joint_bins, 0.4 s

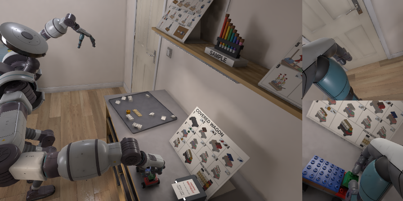R joints 140 98 -98 84 90 -55 -4, 614 -836 90, 4 -1 -100, 98 -19 4, 6, tips 24 39 133, 26 76 135, 9 56 79. L joints 136 85 -63 118 83 -94 40, 600 481 329, 0 0 -100, -98 -18 0, 119, tips 21 14 152, 30 -130 154, 6 -130 154. Torso joints 276. Camera 269 -1279 866, 46 71 -53, 87 -47 11

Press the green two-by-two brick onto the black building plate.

127 127 127 127 128 129 128 6 128 128 128 128 128 128 128 127 130 128 128 128 128 128 128 128 255 128 128 128 128 128 128 128 128 128 128
